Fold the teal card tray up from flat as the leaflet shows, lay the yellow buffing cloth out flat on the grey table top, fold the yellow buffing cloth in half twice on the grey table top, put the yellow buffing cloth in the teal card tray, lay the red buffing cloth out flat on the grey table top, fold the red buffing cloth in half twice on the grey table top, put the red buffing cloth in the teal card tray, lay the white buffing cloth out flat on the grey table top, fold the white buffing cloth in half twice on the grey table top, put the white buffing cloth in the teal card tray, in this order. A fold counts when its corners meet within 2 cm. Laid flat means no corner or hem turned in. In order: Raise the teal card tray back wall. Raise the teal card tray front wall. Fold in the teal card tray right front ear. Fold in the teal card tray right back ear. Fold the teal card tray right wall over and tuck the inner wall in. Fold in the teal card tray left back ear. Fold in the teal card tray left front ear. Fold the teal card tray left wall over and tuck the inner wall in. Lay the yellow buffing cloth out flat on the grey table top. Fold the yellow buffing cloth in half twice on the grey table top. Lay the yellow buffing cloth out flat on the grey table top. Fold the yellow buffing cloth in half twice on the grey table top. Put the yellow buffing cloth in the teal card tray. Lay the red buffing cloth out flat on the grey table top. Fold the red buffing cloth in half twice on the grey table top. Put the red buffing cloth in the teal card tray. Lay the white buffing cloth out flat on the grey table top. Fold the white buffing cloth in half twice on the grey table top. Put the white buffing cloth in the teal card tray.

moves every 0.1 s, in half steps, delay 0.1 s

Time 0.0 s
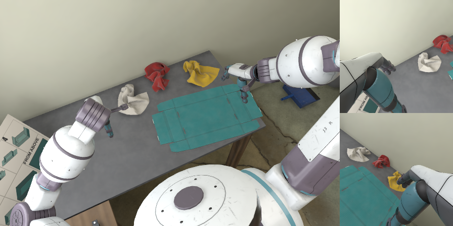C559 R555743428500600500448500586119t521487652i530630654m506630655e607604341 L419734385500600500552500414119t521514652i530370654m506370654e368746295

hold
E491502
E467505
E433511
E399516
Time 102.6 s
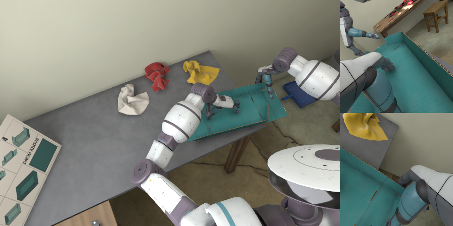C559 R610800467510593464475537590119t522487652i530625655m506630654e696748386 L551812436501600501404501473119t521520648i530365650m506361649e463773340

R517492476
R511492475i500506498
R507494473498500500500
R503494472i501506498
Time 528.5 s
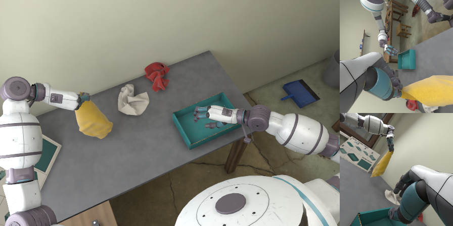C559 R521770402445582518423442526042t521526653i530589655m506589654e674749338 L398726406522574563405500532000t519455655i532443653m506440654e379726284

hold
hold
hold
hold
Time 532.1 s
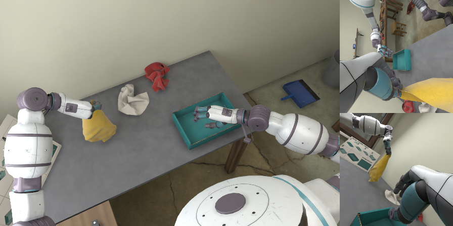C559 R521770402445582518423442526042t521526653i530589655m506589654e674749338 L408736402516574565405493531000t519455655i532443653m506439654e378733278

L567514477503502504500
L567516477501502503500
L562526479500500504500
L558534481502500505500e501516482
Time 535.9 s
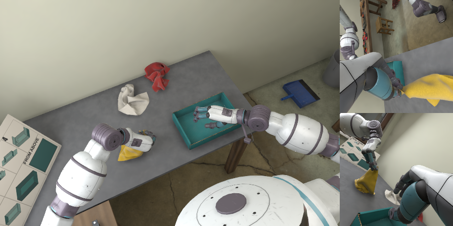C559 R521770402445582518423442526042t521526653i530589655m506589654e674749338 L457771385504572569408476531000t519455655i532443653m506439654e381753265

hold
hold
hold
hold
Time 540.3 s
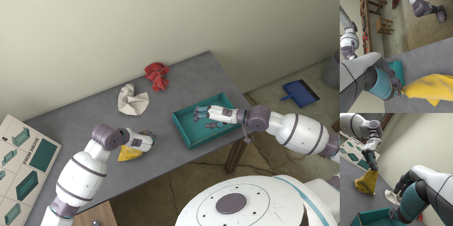C559 R521770402445582518423442526042t521526653i530589655m506589654e674749338 L457771385504572569408476531000t519455655i532443653m506439654e381753265

hold
hold
hold
hold
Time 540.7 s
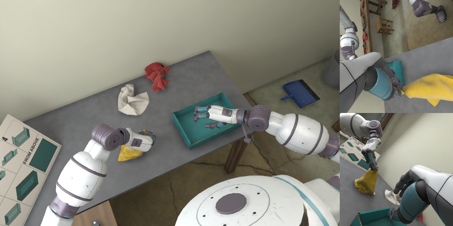C559 R521770402445582518423442526042t521526653i530589655m506589654e674749338 L457771385504572569408476531000t519455655i532443653m506439654e381753265

hold
hold
hold
hold
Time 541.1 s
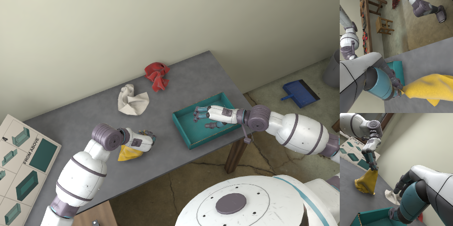C559 R521770402445582518423442526042t521526653i530589655m506589654e674749338 L457771385504572569408476531000t519455655i532443653m506439654e381753265

hold
hold
hold
R489502503494500499500 L495494502500502500500
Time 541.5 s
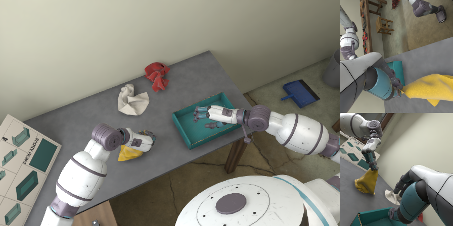C559 R521770402445582518423442526042t521526653i530589655m506589654e674749338 L457771385504572569408476531000t519455655i532443653m506439654e381753265

R476506507487500500500 L487488502500504500500
R463508514480498498500 L479484505500506500500
R455510516476498498500 L475482505500508500500
R449512518473498499500 L475478505500508500500
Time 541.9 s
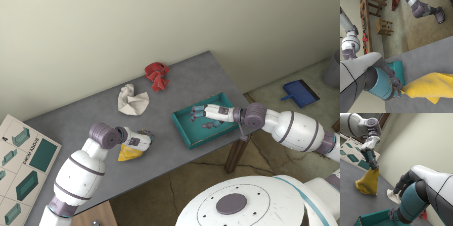C559 R517772403446583511422445530042t521526653i530589655m506589654e670750344 L455769386506572569409476533000t519455655i532443653m506439654e381752266

R446514516472498501500 L474476502500508500500
R447512519472498501500 L473474504500508500500e490478501
R446512521472498501500 L471474503500508500500
R446514521470498500500 L472476505500508500500
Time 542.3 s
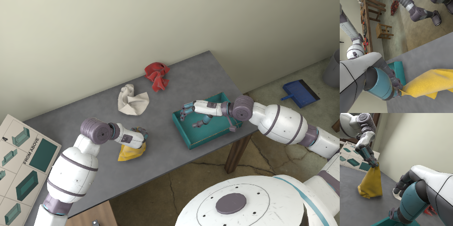C559 R506774406446584493421453539042t521526653i530589655m506589654e658759354 L449764386510572569411476538000t519455655i532443653m506439654e379748266

R444516520470498500500 L472476505500508500500
R442514519473498499500 L474474506500508500500
R441514516473500499500 L475476505500508500500
R443514517472500501500 L473478504499508502500
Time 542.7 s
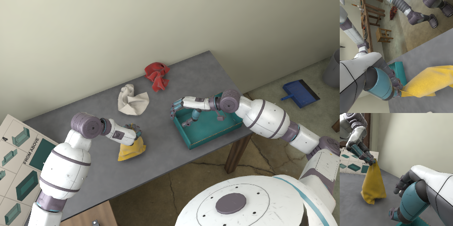C559 R492778409447580472420463548042t521526653i530589655m506589654e639771363 L443758388515572568414476544000t519455655i532443653m506439654e378744267

R446516516472498501500 L473476504499508502500
R456514515476498498500 L477478505500506500500
R467510511482500499500 L482486504500506500500
R481506506491500500500 L490492501
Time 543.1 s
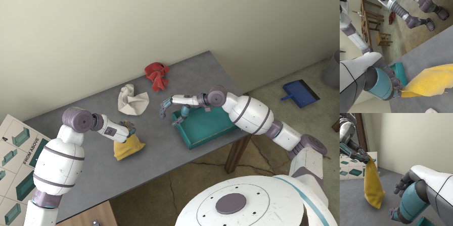C559 R482780412447573457419473553042t521526653i530589655m506589654e626776368 L438753388518572567416476549000t519455655i532443653m506439654e378742269

hold
R500498500
hold
hold
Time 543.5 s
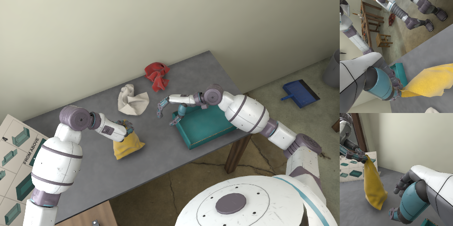C559 R480781412447572455419475553042t521526653i530589655m506589654e625776368 L437753388519572567417475550000t519455655i532443653m506439654e378742269

hold
hold
hold
hold
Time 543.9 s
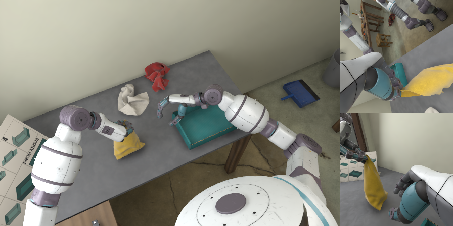C559 R480781412447572455419475553042t521526653i530589655m506589654e625776368 L437753388518572567417475550000t519455655i532443653m506439654e378742269

hold
hold
hold
hold
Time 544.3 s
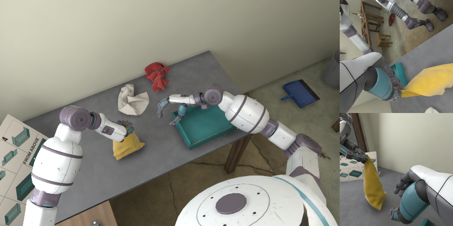C559 R480781412447572455419475553042t521526653i530589655m506589654e625776368 L437753388518572567417475550000t519455655i532443653m506439654e378742269

hold
hold
hold
hold
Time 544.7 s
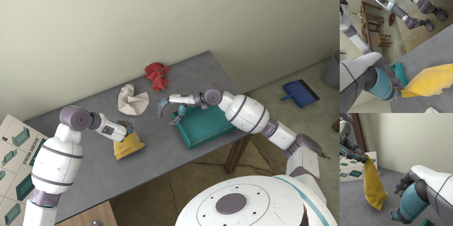C559 R480781412447572455419475553042t521526653i530589655m506589654e625776368 L437753388518572567417475550000t519455655i532443653m506439654e378742269

hold
hold
hold
hold
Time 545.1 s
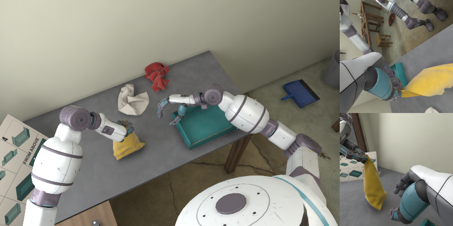C559 R480781412447572455419475553042t521526653i530589655m506589654e625776368 L437753388518572567417475550000t519455655i532443653m506439654e378742269

hold
hold
hold
hold
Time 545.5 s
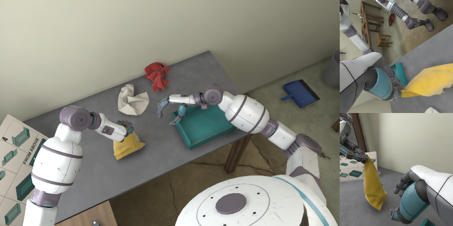C559 R480781412447572455419475553042t521526653i530589655m506589654e625776368 L437753388518572567417475550000t519455655i532443653m506439654e378742269

hold
hold
hold
hold
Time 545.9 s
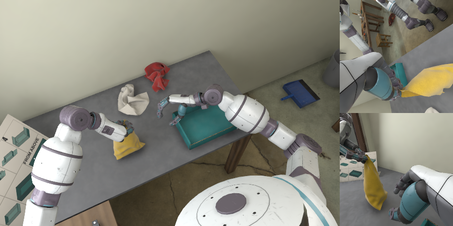C559 R480781412447572455419475553042t521526653i530589655m506589654e625776368 L437753388518572567417475550000t519455655i532443653m506439654e378742269

hold
hold
hold
hold
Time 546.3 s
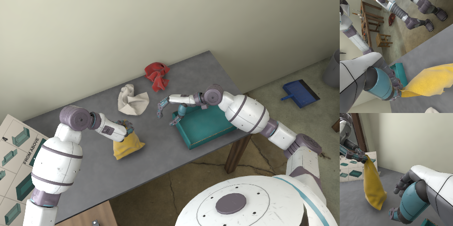C559 R480781412447572455419475553042t521526653i530589655m506589654e625776368 L437753388518572567417475550000t519455655i532443653m506439654e378742269

L503510495500502500500
L509520487500504500500
L517534477500506500500
L521542470501508498500
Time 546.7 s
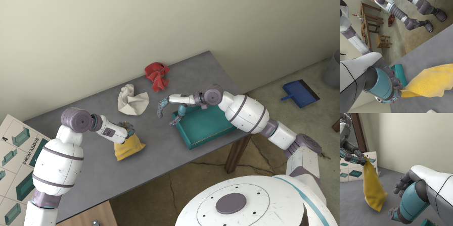C559 R480781412447572455419475553042t521526653i530589655m506589654e625776368 L438756387520572566418475551000t519455655i532443653m506439654e378743268

L523548467501510498500
L522546469500508500500e500516475
L518538476500508500500
L511528483498506499500
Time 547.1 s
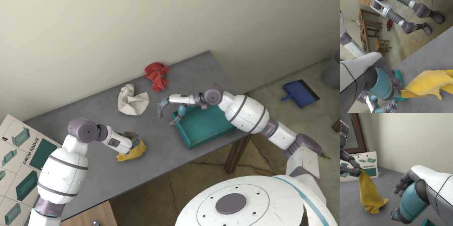C559 R480781412447572455419475553042t521526653i530589655m506589654e625776368 L443765380524572565421475556000t519455655i532443653m506439654e378747263

L507516490
hold
hold
hold
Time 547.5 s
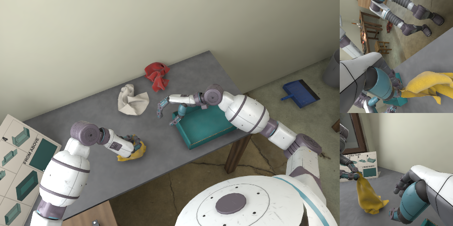C559 R480781412447572455419475553042t521526653i530589655m506589654e625776368 L444768378525572564422476558000t519455655i532443653m506439654e378749261

hold
hold
hold
hold
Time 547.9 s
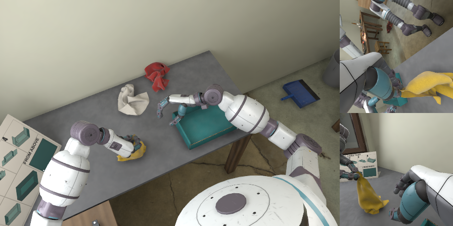C559 R480781412447572455419475553042t521526653i530589655m506589654e625776368 L444768378525572564422476558000t519455655i532443653m506439654e378749261

hold
hold
hold
hold
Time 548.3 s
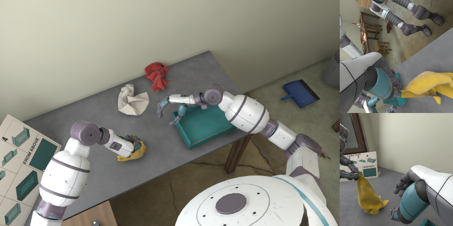C559 R480781412447572455419475553042t521526653i530589655m506589654e625776368 L444768378525572564422476558000t519455655i532443653m506439654e378749261

hold
hold
hold
hold
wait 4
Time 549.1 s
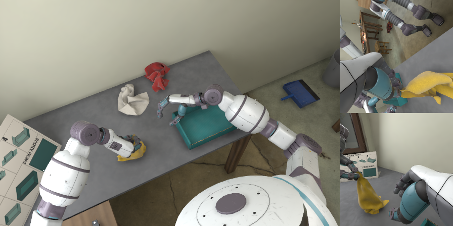C559 R480781412447572455419475553042t521526653i530589655m506589654e625776368 L444768378525572564422476558000t519455655i532443653m506439654e378749261

hold
hold
hold
hold
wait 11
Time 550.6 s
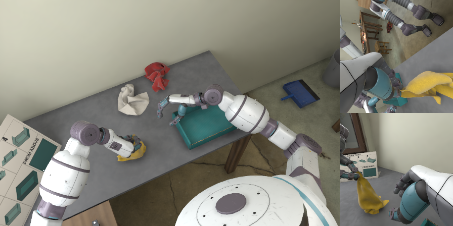C559 R480781412447572455419475553042t521526653i530589655m506589654e625776368 L444768378525572564422476558000t519455655i532443653m506439654e378749261

hold
hold
hold
hold
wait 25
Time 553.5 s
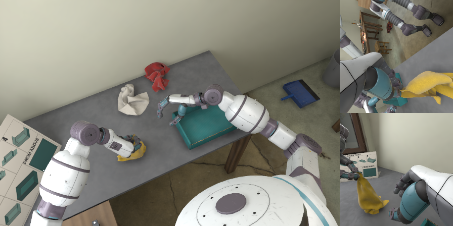C559 R480781412447572455419475553042t521526653i530589655m506589654e625776368 L444768378525572564422476558000t519455655i532443653m506439654e378749261

hold
hold
hold
hold
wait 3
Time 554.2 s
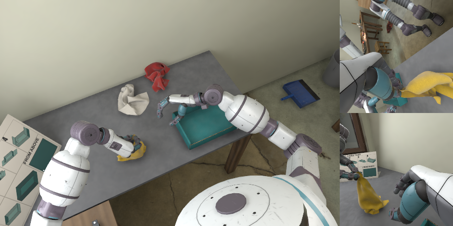C559 R480781412447572455419475553042t521526653i530589655m506589654e625776368 L444768378525572564422476558000t519455655i532443653m506439654e378749261

R506500494504504500500i500501500m500501500 L495488502500494500500
R513500484509506500500t500499500 L489474503500488500500
R521498473515508501500i500501500 L485458503500480500500
R525496466520510502500i500501500m500501500 L482448504501474498500
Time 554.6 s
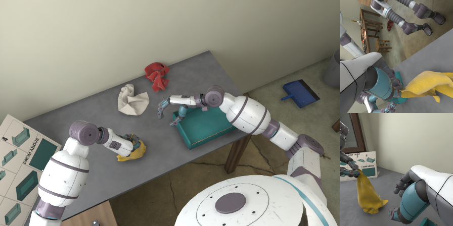C559 R481781411446573458421473554043t521526653i530590655m506590654e628776367 L443765379523572565420476554000t519455655i532443653m506439654e378748261

R527496462521512503500 L478442506501470498500
R527498462521512503500t501499500i500501500m500501500 L480442507499470497500e486470492
R526500464520510502500 L479444509499472497500
R526502464521510500500t500499500i500501500m500501500 L478444506499472497500
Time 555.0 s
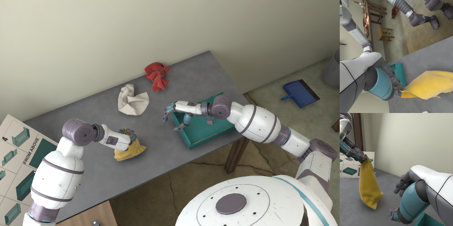C559 R486780404442578474426463556045t521526653i530591655m506591654e639774360 L439754380510572568410477537000t519455655i532443653m506439654e375743259

R525500461522512501500t500499500 L478446504499472497500
R524500461521512503500 L478448506501470498500
R519502469515508501500 L485462506501470498500
R512504477511506501500t500499500 L491478504501472498500
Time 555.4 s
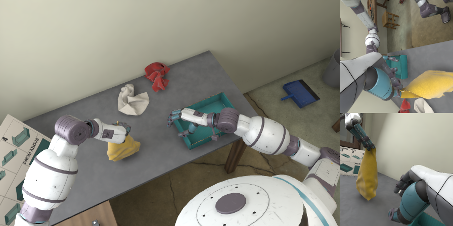C559 R492780397440580492431454556047t521525653i530592655m506592654e647775350 L433743382497573569404479517000t519455655i532443653m506439654e373737258

R508506481509506500500 L494488503501472498500
R506508481507506499500 L496490503503470499500e494486490
R508508481507506499500 L499490502502470501500
R509506480509506500500i500501500m500501500 L498488504500472500500
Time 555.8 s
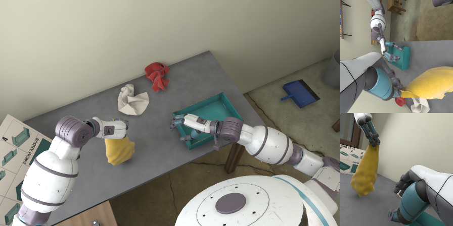C559 R494782393440580500434450556048t521524653i530592655m506592654e649780342 L431739382483573567402480496000t519455655i532443653m506439654e372735256

R509508480509506500500 L498488504501472498500
R508508481509506500500 L496490503501470498500
R507508483509506500500 L497490501500470500500
R506506481509506500500t500499500 L498490504500472500500
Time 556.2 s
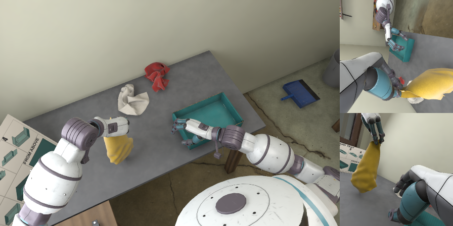C559 R496783389440579508436446555048t521524653i530593655m506593654e649785333 L430737383469573562405481475000t519455655i532443653m506439654e371733257

R506508481506506501500 L498490504503472499500
R509508480506506501500 L498490504503470499500
R509506480509506500500 L496488503500470500500
R507506479509506500500t500499500i500501500m500501500 L498488504500472500500
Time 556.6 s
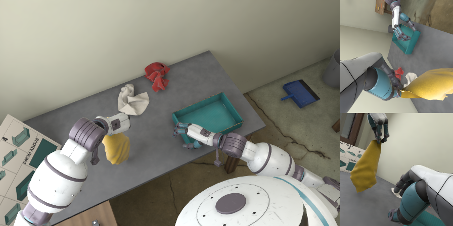C559 R498785385440578516439442555049t521523653i530593655m506593654e649791321 L429734383456573553414481453000t519455655i532443653m506439654e372732261

R506508481509506500500 L498490504500472500500
R508508481509508500500 L498492504500470500500
R510508482507508499500 L497490505500470500500
R508506481507506499500 L497488505503470499500
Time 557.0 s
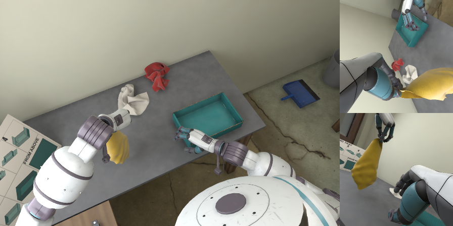C559 R499786382440577523442439554051t521523653i530593655m506594655e647794312 L428733383447573544424482438000t519455655i532443653m506439654e373731265

R507506483509506500500 L497488505502470501500
R508508481509506500500 L496490503500472500500
R507508479508506502500 L496490503500472500500
R506506481508506502500t500499500i500501500m500501500 L496492503500470500500e510486533
